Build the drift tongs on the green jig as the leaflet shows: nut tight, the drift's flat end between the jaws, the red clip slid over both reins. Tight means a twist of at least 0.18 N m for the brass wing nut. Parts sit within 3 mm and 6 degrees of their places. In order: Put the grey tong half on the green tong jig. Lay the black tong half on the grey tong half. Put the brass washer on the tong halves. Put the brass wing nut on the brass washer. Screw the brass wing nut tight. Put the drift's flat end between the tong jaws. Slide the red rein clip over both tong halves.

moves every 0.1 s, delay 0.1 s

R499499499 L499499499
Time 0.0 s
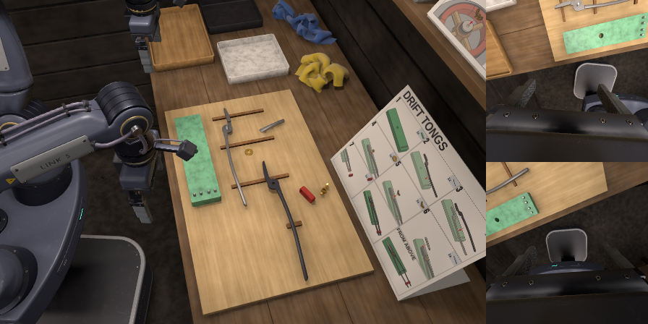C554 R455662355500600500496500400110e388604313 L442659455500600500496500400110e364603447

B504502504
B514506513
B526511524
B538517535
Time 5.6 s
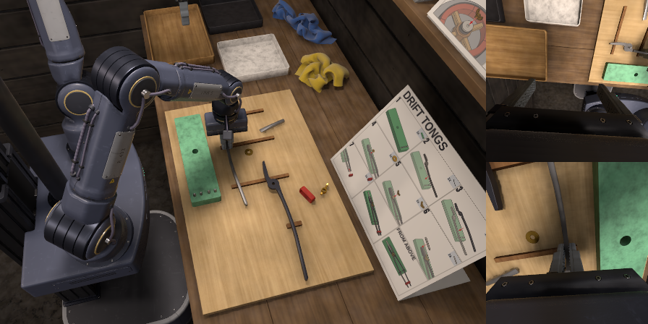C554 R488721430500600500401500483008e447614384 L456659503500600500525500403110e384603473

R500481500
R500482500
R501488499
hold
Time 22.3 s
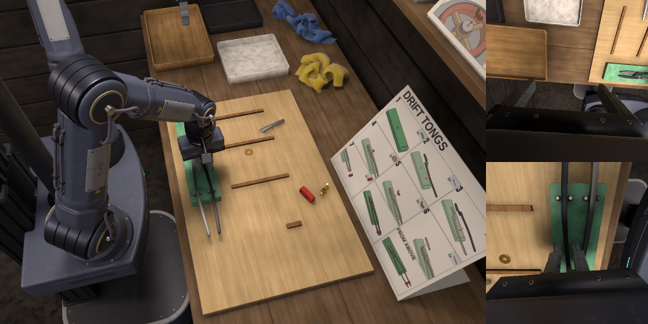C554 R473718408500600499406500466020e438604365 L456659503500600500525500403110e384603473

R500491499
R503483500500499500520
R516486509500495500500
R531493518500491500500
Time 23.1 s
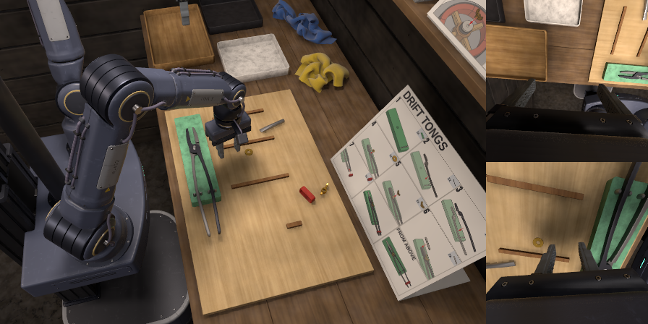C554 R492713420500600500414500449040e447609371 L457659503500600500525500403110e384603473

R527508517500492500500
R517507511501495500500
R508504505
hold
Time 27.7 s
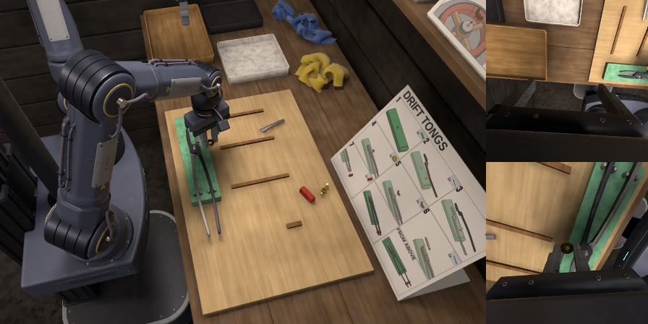C554 R474709424500600500420500440021e440606370 L456659503500600500525500403110e384603473

R476507498
R488505498
hold
hold
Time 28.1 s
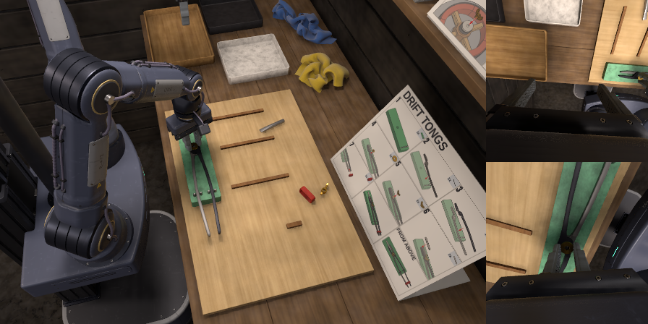C554 R465712423500600499420500440021e435604369 L457659503500600500525500403110e384603473

hold
hold
R500500501501499500500
R501501503
R501502502
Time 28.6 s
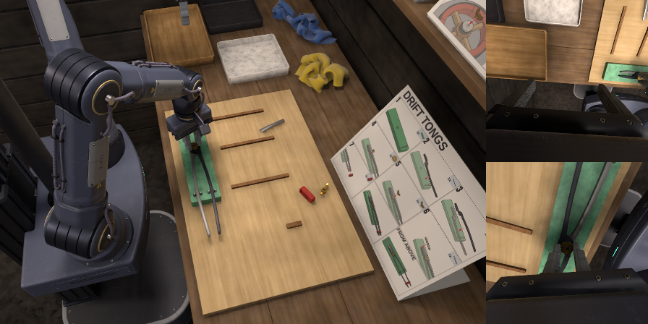C554 R465712423500600500420500440021e436604369 L456659503500600500525500403110e384603473

R500503500
hold
R499501498
hold
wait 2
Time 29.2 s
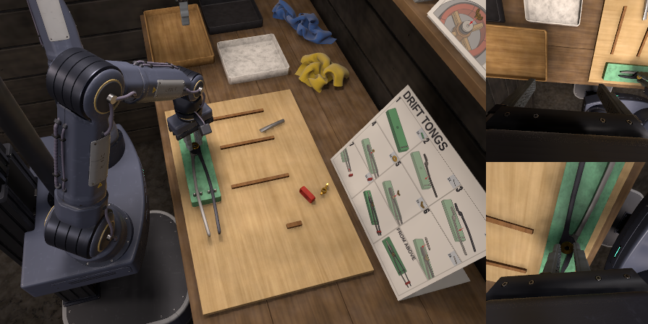C554 R465712424500600500420500440021e436605370 L456659503500600500525500403110e384603473

R499498498
R499496498
R500496498
hold
hold
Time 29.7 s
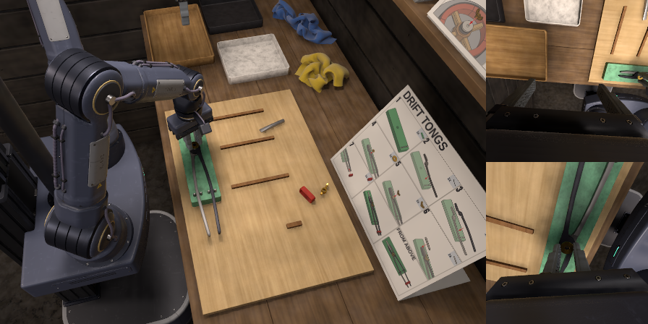C554 R466711424500600500420500440021e436604369 L456659503500600500525500403110e384603473

R499499499
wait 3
R499502499
R498503499499500500500
R498504499
R499503500
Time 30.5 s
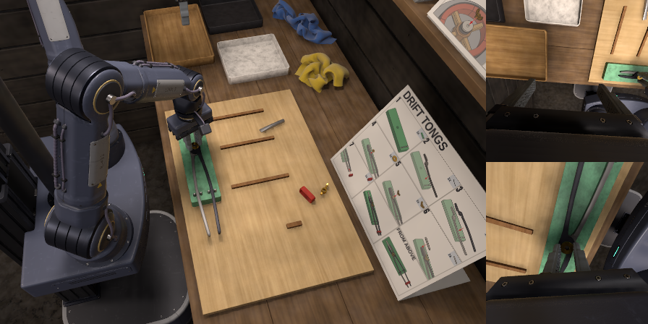C554 R465712424500600500420499440021e436605370 L456659503500600500525500403110e384603473

R499502499
hold
hold
hold
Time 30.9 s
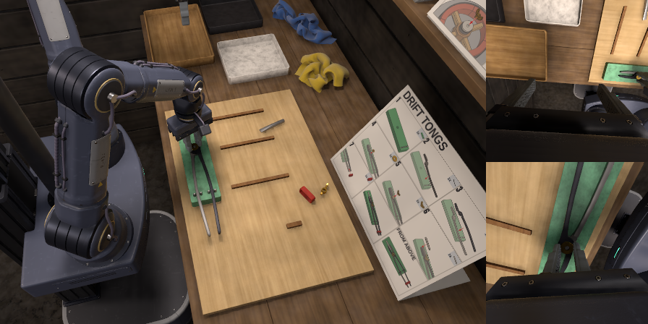C554 R465713424500600499420499440021e436605371 L456659503500600500525500403110e384603473

hold
R500502500
R501505500501501500500
hold
R500501499
hold
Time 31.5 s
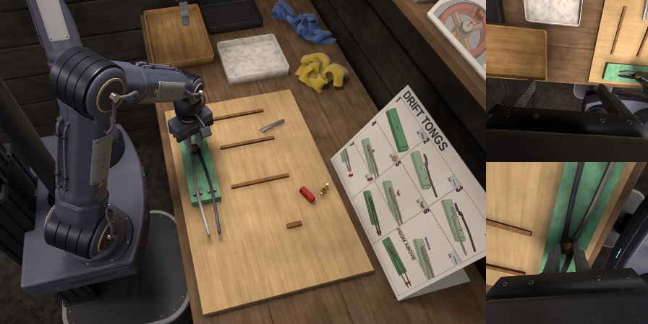C554 R465715424500600500420500440021e437605372 L456659503500600500525500403110e384603473

hold
hold
R499499499500500499515
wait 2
R500500499
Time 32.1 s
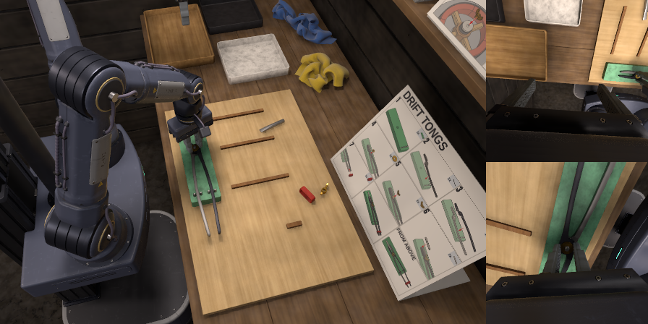C554 R465715424500600500420500440028e436605372 L456659503500600500525500403110e384603473

hold
hold
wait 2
R501490498500499500500
R505482496500497500497
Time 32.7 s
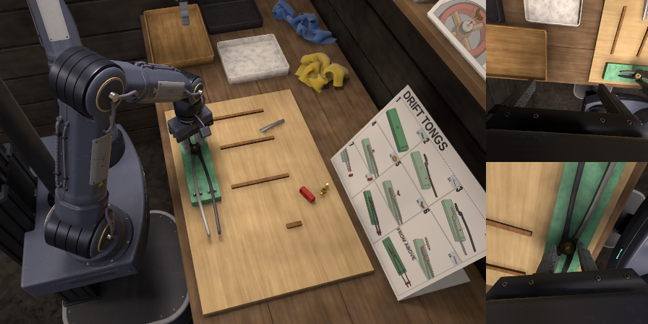C554 R465715424500600500420500440036e436605372 L456659503500600500525500403110e384603473

R521482491500489500507
R538488485500481500500
R547494482500477501500
R550497481500475500500
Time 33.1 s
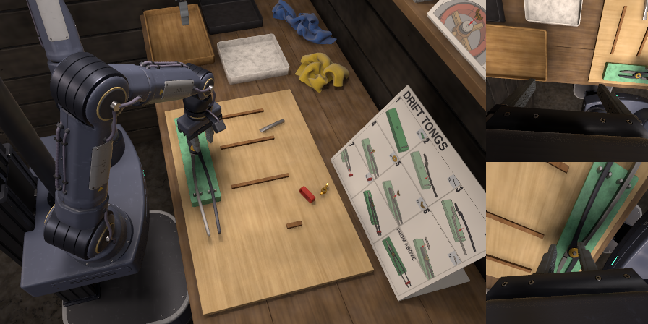C554 R475708421500600500430500428034e440605366 L456659503500600500525500403110e384603473

R550499481500475500500
R549499482500475499500
R550500482500475499500
R549500482500475500500
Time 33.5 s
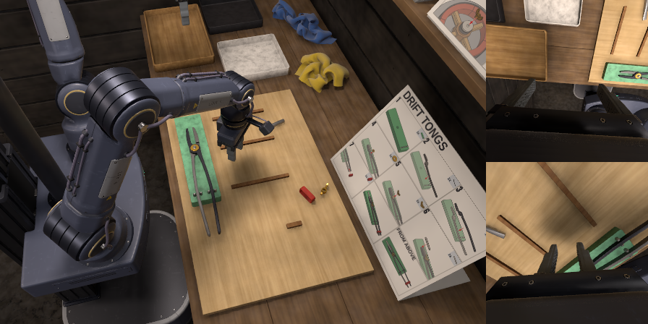C554 R497708413500600500462500407033e452609362 L456659503500600500525500403110e384603473

R550500482500475500500
R549500482500475499500
R548500482500475499500
R548500482500475499500
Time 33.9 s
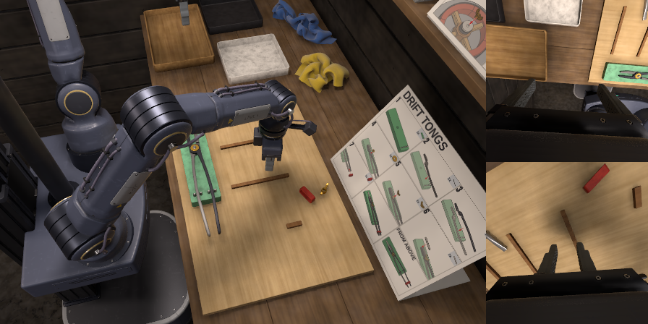C554 R520708405500600500500500400033e465616360 L457659502500600500525500403110e384603473

R549501484500475500500
R550503484500476500500
R547508484500477499500
R541514486500479499500
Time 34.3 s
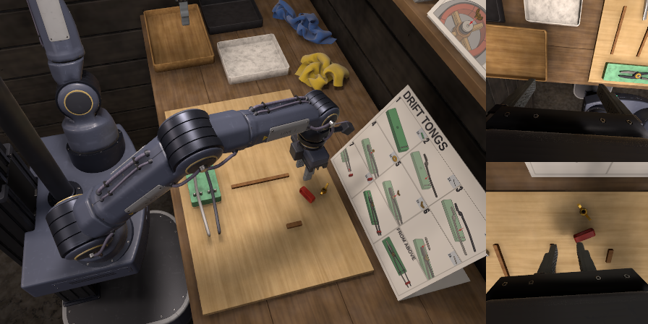C554 R542709398499600499537500407033e478629359 L456659502500600500525500403110e384603473

R527518490500486499500
R512518496500494499500
R503509499500498499500
hold
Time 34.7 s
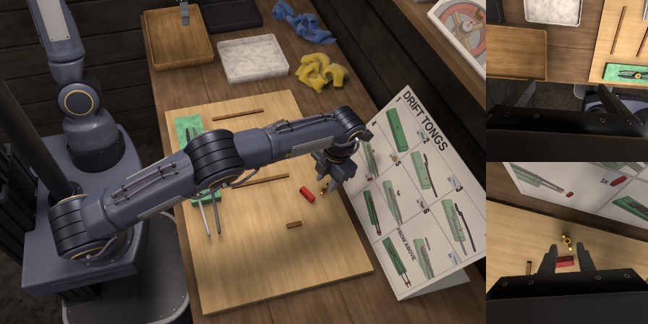C554 R555716394500600499556500417033e486641360 L457659502500600500525500403110e384603473

R500499499
hold
R499500499
R499504499
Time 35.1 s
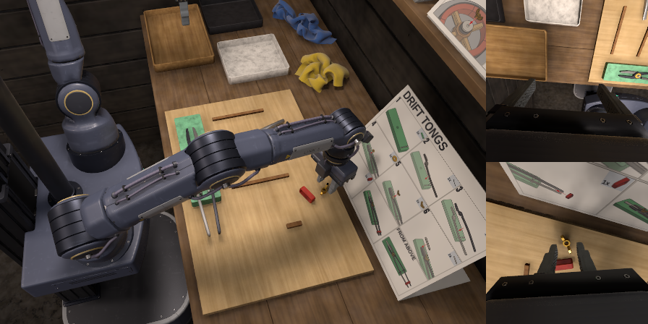C554 R555717394500600499557499418033e486641360 L456659502500600500525500403110e384603473

R499509499501501500500
R498513500501502500500
R499514500500502500500
R499511500
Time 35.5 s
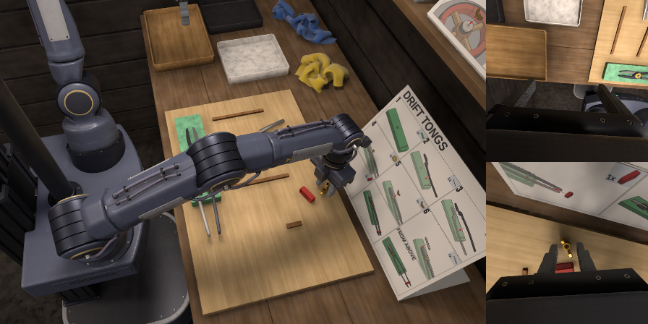C554 R555721394500600500555500417033e487642360 L456659502500600500525500403110e384603473

R499506500
R499502499
R499500499
hold
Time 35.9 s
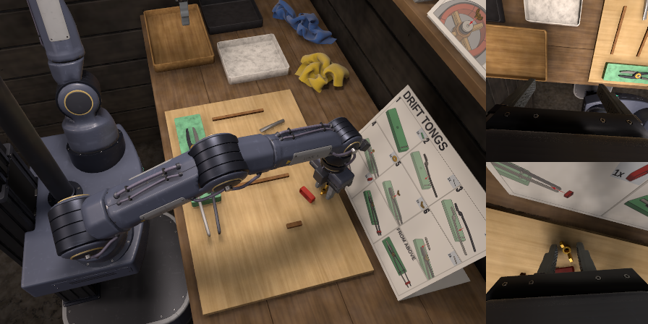C554 R555724394500600500555500416033e487643360 L456659502500600500525500403110e384603473

R499499500500500500467
hold
hold
hold
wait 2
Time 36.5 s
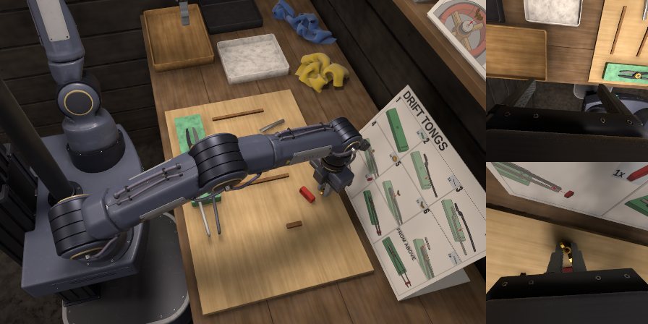C554 R555724394500600500555500416013e487643360 L456659502500600500525500403110e384603473

R499498499
R499492499
R499486499
R499483500
R499484500
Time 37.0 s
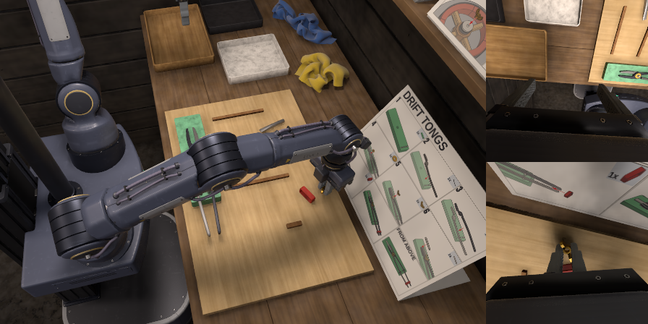C554 R555721394500600500555500416013e487642360 L456659502500600500525500403110e384603473

R499489499
hold
R499499499
hold
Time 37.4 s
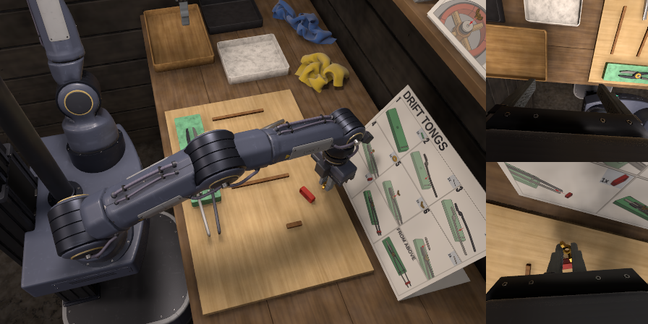C554 R555717394500600500555500416013e486641360 L456659502500600500525500403110e384603473

R499498499
R497490500500498500500
R494482501500494500500
R484477504500482500500
R474477507500469500500
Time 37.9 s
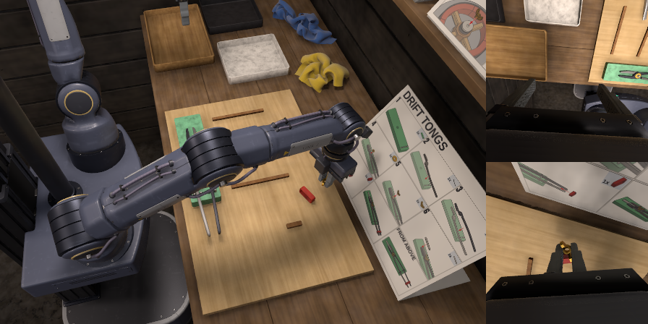C554 R553712395500600500561500421013e485639359 L457659502500600500525500403110e384603473

R469484509500462500500
R467493510500459500500e489484486
R467497510500458500500
R467497510500458500500
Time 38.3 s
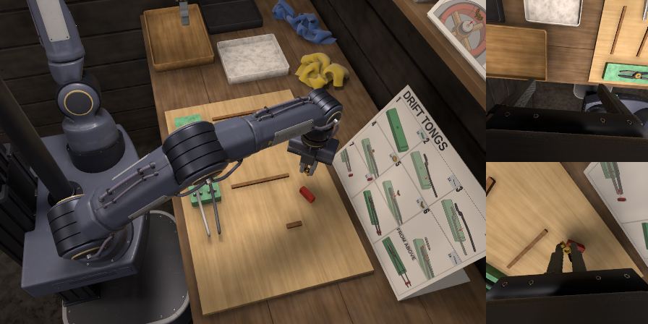C554 R539706399501600500595499468013e478629354 L456659502500600500525500403110e384603473

R466498511500458501500
R466500510500458500500
R466500510500458500500
R466499511500458500500
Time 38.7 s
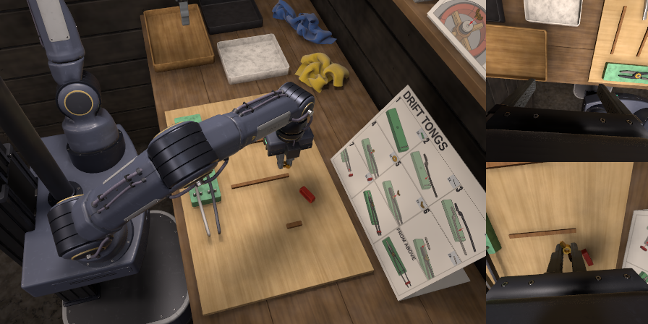C554 R525706404501600500595499532013e474624349 L456659502500600500525500403110e384604473

R466500512500458500500
R466501511500458500500
R466500510500458501500
R467499509500459501500
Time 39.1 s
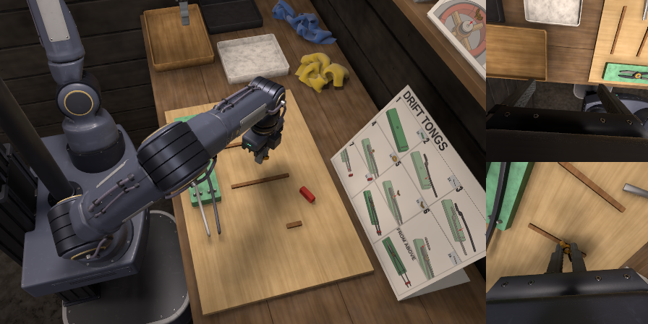C554 R510706409501600500556499583013e471621346 L456659502500600500525500403110e384604473

R466499510500458500500
R467499510500458500500
R466499511500458500500
R468500510500459500500
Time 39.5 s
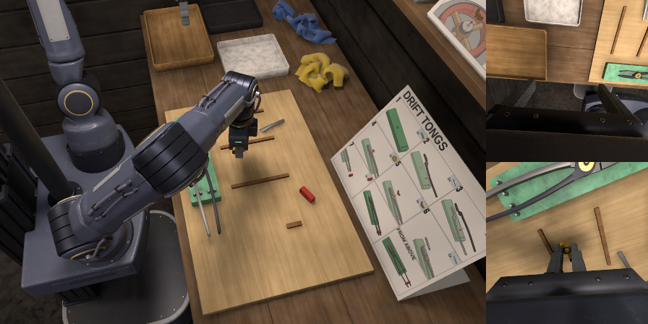C554 R495706413500600500495500600013e470619345 L456659502500600500525500403110e384604473

R468499511500458501500
R468498511500458501500
R467499511500459500500
R467501510500459500500
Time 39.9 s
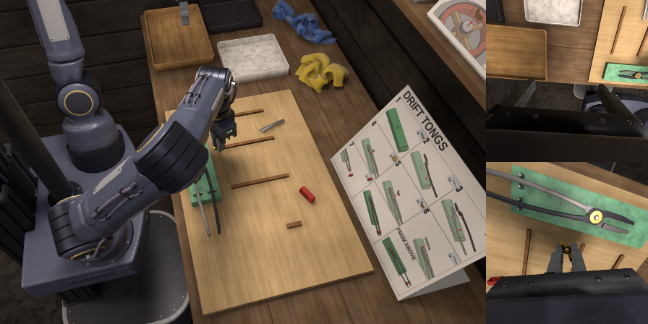C554 R481706419500600500436500577013e470620346 L456659502500600500525500403110e384604473

R468503509500460500500
R471505507501463500500
R477510506501472501500
R485512504500483501500
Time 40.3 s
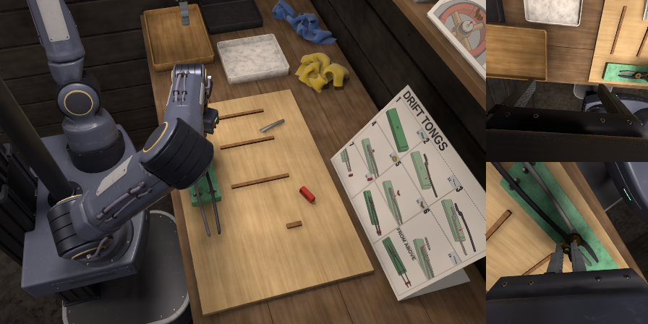C554 R468708422500600501404500528013e472622349 L456659502500600500525500403110e384604473

R493507502500493500500
R498502500
R499500499500500500500
hold
hold
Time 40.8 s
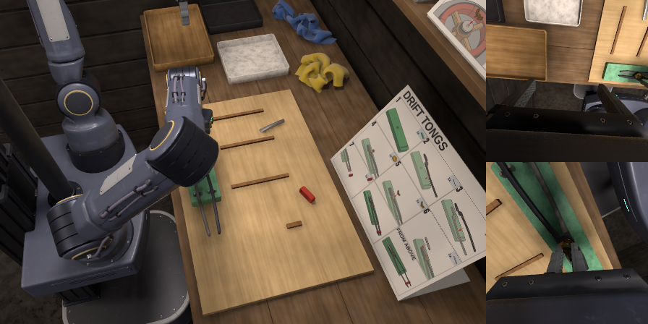C554 R465711423500600500402500518013e474624351 L456659502500600500525500403110e384604473

R499502499
R500504499
R500504499
R500504498
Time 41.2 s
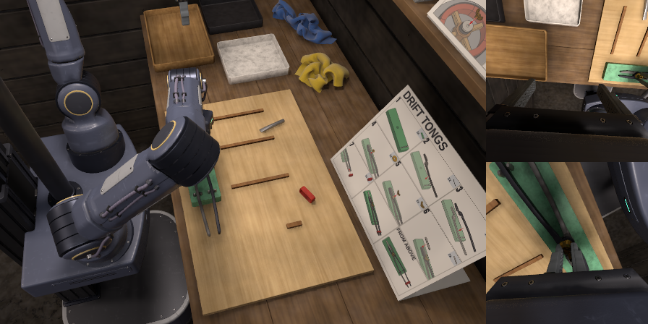C554 R465712423500600500402500518013e474624352 L456659502500600500525500403110e384604473

hold
hold
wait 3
R500501499500525500500
R500501499500550500500
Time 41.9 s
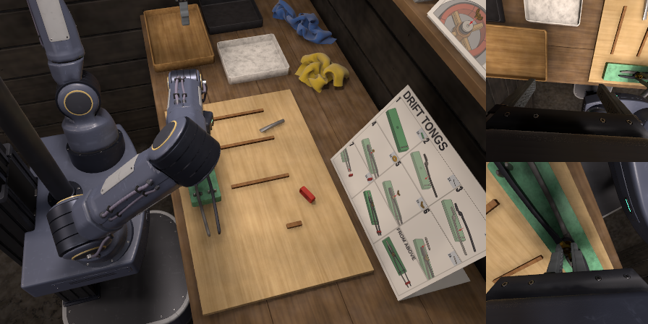C554 R465713423500600500402500518013e475624352 L456659503500600500525500403110e384604473

R500501499500558500500
R500501498500559500500
R500501498500560500500
R499501498500560500500
